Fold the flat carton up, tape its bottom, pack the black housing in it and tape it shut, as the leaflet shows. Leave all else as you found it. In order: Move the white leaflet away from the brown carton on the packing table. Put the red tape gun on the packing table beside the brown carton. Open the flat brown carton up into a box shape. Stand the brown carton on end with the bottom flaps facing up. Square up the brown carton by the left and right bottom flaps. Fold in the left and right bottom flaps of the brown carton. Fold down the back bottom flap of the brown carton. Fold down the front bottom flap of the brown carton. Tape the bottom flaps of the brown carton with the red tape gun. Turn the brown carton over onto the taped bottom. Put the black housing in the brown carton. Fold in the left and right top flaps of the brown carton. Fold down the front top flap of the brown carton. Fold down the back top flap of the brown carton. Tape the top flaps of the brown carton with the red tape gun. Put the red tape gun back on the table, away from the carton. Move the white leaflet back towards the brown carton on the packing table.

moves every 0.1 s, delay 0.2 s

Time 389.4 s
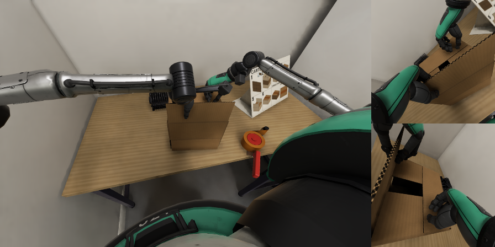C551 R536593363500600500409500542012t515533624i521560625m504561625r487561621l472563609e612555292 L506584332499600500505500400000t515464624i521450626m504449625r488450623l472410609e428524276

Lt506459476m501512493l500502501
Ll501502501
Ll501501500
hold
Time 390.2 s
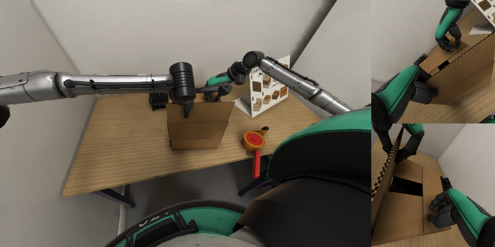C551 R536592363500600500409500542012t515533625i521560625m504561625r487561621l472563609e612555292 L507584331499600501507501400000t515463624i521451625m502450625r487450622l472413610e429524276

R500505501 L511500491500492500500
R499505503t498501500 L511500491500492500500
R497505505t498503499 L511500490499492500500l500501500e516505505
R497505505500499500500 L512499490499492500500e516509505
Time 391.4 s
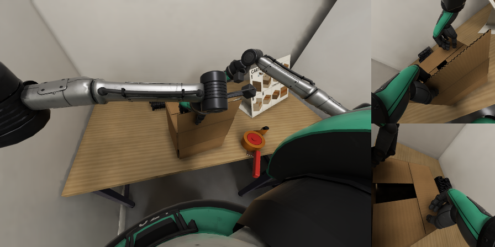C551 R535592364501600500409501541013t515532625i521560625m504561625r487561621l472563609e610556293 L515584323500600500527501404000t516462623i521449625m505450625r488451622l472416610e439528279

Lt500501500i501499500m498499500r500499500l500499500
Lt500501500i500499500m499498500r500498500l500497500
Rt499501500 Lt500501499i500498499m499498499r500497500l500497500
Rt501497501i500502501 Lt500505499i500491500m499493499r500493500l500495499
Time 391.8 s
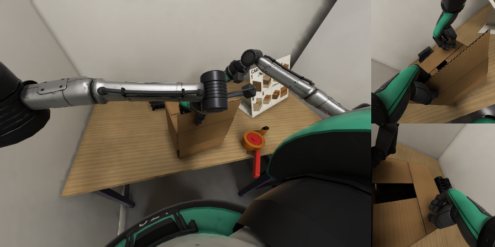C551 R535592365500600500409500541007t513537623i521558625m504560625r487561621l472563609e610557293 L515584323500600500527500404002t516465624i521447626m502448625r488449622l472412610e439528279

Ri500503501 Lt499512500i500487500m500486501r500486500l501494498
Rt502496501 Li500487500m500488501r499484500l500491496
Rt502496501i500504501 Lt499506501m502491501r500489500l500493497
Rt502495502 Lt500500501l500497499
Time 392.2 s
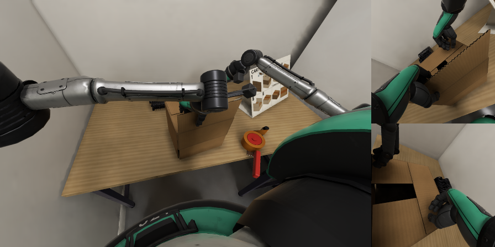C551 R535592365500600500409500541008t514536623i521558625m504560625r487561621l472563609e610557293 L515584323500600500527500404024t515475624i521435625m502436625r487436622l472406608e439528279

Ri500505502m500501501 Ll500499500
Rt501495502m500500501 Lm501499500l500501501
Ri500504501 Ll500503501
Rt500495501 Ll500503501
Rt500495501 Ll500503501
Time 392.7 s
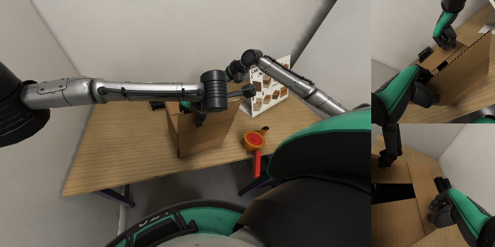C551 R535592365500600500409500541010t516535625i521560626m504560626r487561621l472563609e610557293 L515584323500600500527500404028t515475625i522432625m504432626r488431622l472406608e439528279

Rt500494501m500500499 Ll501503501
L501496501t500501500i499499500m500499500r500499500
R501505501500497500500 L500478501l500503501
R501506501500495500500t499494501 L500459501t500497500i500502500m500504500r500503500l500505501
R501506501500493500500 L502452501t500495500i500504500m500506500r500505500l500510500e501476498
R501506501500493500500m500500501 L505458499500502500500t500495500i500505500m500506500r500505500l500512500e505468496
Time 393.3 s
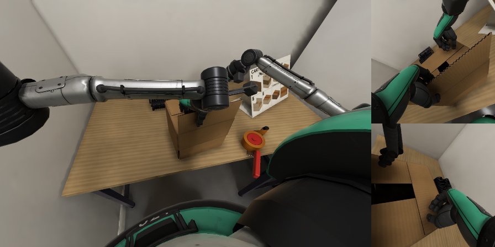C551 R535592365500600500407500538012t517534624i521561626m504560625r487561621l472563609e610557294 L515575323500600500527500404028t515475625i521431625m504432626r488431622l472412609e438524279

R501507501500493500500t497495501 L512473494500509500500t500495500i500505500m500505500r500505500l500511500e504474496
R501507502499493500500i501502500 L519488489500515500500t500496500i500505500r500504500l500512500e503488498
R501508502499493499500t496495500 L522496487499518500500t500496498i500502499m500502499l500513500e503490498
R501508503500493499500t495495500 L522499487499518500500t501487496i500507498m500504498e504486497
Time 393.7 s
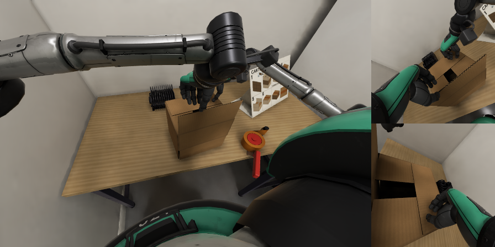C551 R535592365499600500405499530012t518533625i521562626m504560626r487561621l472563609e608558295 L519563321500600501519501402016t515469625i521437625m504439626r488438622l472426609e440515278

R502508503500493500500m500501500 L522500487500518500500t500497499i500501500m500501499l500501500
R502508502500493500500t494496501i500500501 L523498487500519500500t501493498i500504499m500502499l500502500
R502509502500493499500t494497501 L523499487500519500500t501489496i500506498m500503499
R501509502500493499500 L521502487500517500500e503509503
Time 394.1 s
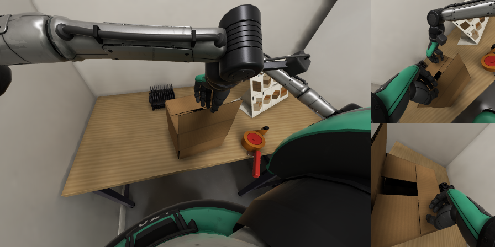C551 R535592365499600500402499520014t516532624i521562625m504560625r487561621l472563609e606560297 L529562315499600501489500401004t516461622i521442624m504442624r488439622l472435609e442512277

R501510502499493499500i500499500 L516510492500513500500t499510504i500495502m500497502e502514504
R501511502499493499500t496499501 L509519498499509499500t499512504e499513503
R501512503500493499500i500498500 L503527503m500496501e500514503
R501512503500493499500t495499500 L499530508e497513502
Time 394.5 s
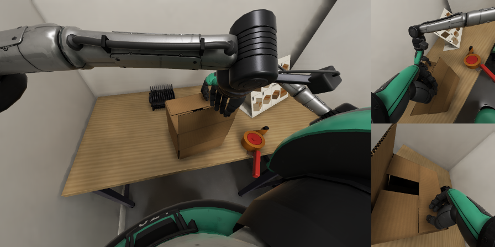C551 R535592366499600500401499510014t515531625i521562626m504561625r487561621l472563609e604561299 L536566311499600501470500405007t515463624i521441625m504441625r488439622l472438609e443516279

Ri500498499e497503502 L495516518500500500500e497508501
R501512502499498500500t496499500 L492501528
Rt496499500 L491492533
L491498531
